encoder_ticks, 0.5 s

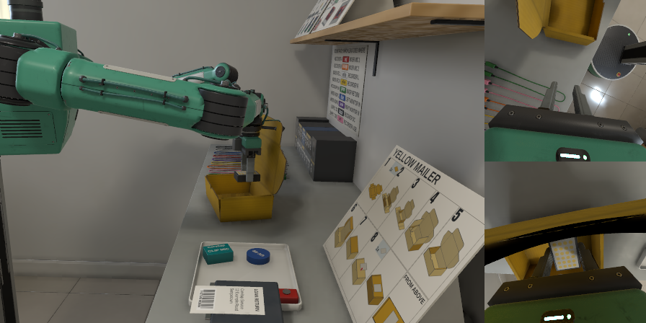R joints 80 19 -90 85 81 -86 68, 617 -25 110, -1 0 -100, -3 -100 0, 47. L joints 64 46 -56 94 88 -99 -47, 607 258 185, -9 -26 -96, -100 1 9, 30. Torso joints 652. Base. Camera 278 -1143 457, 27 93 -25, 96 -27 3
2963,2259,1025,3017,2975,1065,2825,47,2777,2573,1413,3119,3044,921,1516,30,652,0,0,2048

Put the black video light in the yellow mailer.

2885,2209,994,2924,2907,1137,2795,37,2777,2573,1414,3119,3045,921,1516,30,652,0,0,2048
